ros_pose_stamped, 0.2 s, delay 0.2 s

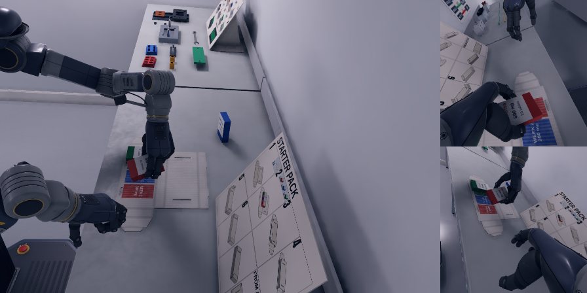R 403 -290 981, 0 0 -100, 77 64 0, 75, tips 16 2 125, 24 92 126, 6 91 126, -10 40 66, -21 39 60. L 488 -30 950, -23 15 -96, -29 93 22, 56, tips 15 -12 125, 24 -83 125, 6 -83 125, -10 -43 56, -22 -42 51. Base. Camera 571 -805 1634, 12 78 -61, 99 -7 10
right_pose: {position: {x: 0.4031, y: -0.2903, z: 0.9805}, orientation: {x: -0.424, y: -0.906, z: 0.001, w: 0.002}}
right_gripper: {position: 0.0749}
right_thumb: {thumb_x: 0.0155, thumb_y: 0.0016, thumb_z: 0.1246}
right_index: {index_x: 0.0240, index_y: 0.0917, index_z: 0.1256}
right_middle: {middle_x: 0.0061, middle_y: 0.0913, middle_z: 0.1256}
right_ring: {ring_x: -0.0101, ring_y: 0.0399, ring_z: 0.0661}
right_little: {little_x: -0.0212, little_y: 0.0392, little_z: 0.0598}
left_pose: {position: {x: 0.4879, y: -0.0300, z: 0.9498}, orientation: {x: 0.161, y: -0.977, z: -0.095, w: 0.103}}
left_gripper: {position: 0.0561}
left_thumb: {thumb_x: 0.0152, thumb_y: -0.0118, thumb_z: 0.1245}
left_index: {index_x: 0.0238, index_y: -0.0828, index_z: 0.1255}
left_middle: {middle_x: 0.0063, middle_y: -0.0829, middle_z: 0.1252}
left_ring: {ring_x: -0.0101, ring_y: -0.0431, ring_z: 0.0558}
left_little: {little_x: -0.0221, little_y: -0.0419, little_z: 0.0510}
base: {forward: 0.0000, left: 0.0000, turn_left: 0.000}

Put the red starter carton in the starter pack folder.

right_gripper: {position: 0.0750}
right_thumb: {thumb_x: 0.0154, thumb_y: 0.0017, thumb_z: 0.1247}
right_index: {index_x: 0.0238, index_y: 0.0912, index_z: 0.1255}
right_middle: {middle_x: 0.0061, middle_y: 0.0915, middle_z: 0.1256}
right_ring: {ring_x: -0.0101, ring_y: 0.0399, ring_z: 0.0658}
right_little: {little_x: -0.0210, little_y: 0.0393, little_z: 0.0599}
left_pose: {position: {x: 0.4707, y: -0.0646, z: 0.9286}, orientation: {x: 0.063, y: -0.978, z: -0.035, w: 0.197}}
left_gripper: {position: 0.0412}
left_thumb: {thumb_x: 0.0161, thumb_y: -0.0289, thumb_z: 0.1223}
left_index: {index_x: 0.0226, index_y: -0.0733, index_z: 0.1246}
left_middle: {middle_x: 0.0059, middle_y: -0.0738, middle_z: 0.1232}
left_ring: {ring_x: -0.0104, ring_y: -0.0426, ring_z: 0.0559}
left_little: {little_x: -0.0214, little_y: -0.0411, little_z: 0.0509}
